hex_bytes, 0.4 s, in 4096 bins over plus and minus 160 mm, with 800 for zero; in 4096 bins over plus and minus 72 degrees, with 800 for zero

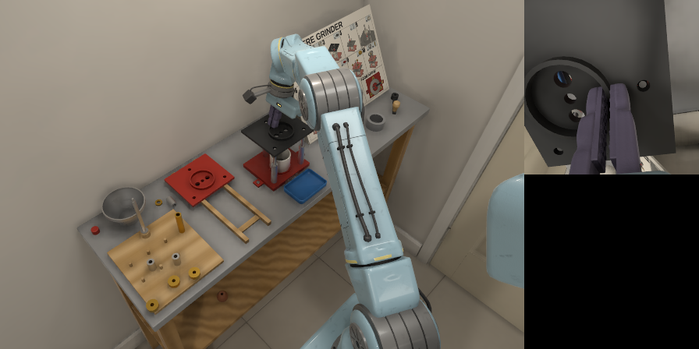R 30 744 866, -19 97 -18, -67 1 74, 4. Base. Camera 1705, 0 74 67, 100 0 0

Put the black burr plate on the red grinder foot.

7E680885B800800800FFF800800800
